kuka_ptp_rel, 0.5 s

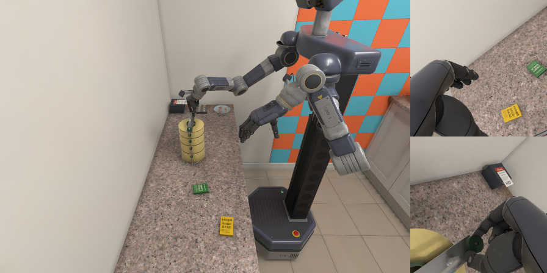R joints -6 60 -42 59 -2 -111 90, 602 -83 258, 0 0 -100, 50 -87 0, 10, tips 15 29 124, 16 63 125, 7 44 71, -10 40 63, -21 39 57. L joints -85 -66 142 120 83 -109 9, 321 401 434, 0 0 -100, -100 0 0, 96, tips 15 12 123, 21 -106 124, 4 -106 125, -13 -107 122, -28 -104 102. Torso joints 710. Base. Camera 474 1012 872, 4 -81 -58, -100 -3 -3

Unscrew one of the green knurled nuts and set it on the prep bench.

R: PTP_REL {A1 12.75, A2 -5.60, A3 -6.97, A4 17.09, A5 7.66, A6 13.45, A7 -26.59}
R: GRIP(0.0)
R: SET_thumb({thumb_x -0.8, thumb_y 2.0, thumb_z 0.1})
R: SET_index({index_x -0.6, index_y -1.4, index_z -0.6})
R: SET_middle({middle_x 0.1, middle_y 0.3, middle_z -4.9})
R: SET_ring({ring_x 0.1, ring_y 0.4, ring_z -4.8})
R: SET_little({little_x -0.3, little_y 0.6, little_z -3.0})
L: PTP_REL {A1 0.06, A2 0.00, A3 0.06, A4 -0.06, A5 0.06, A6 -0.02, A7 -0.09}
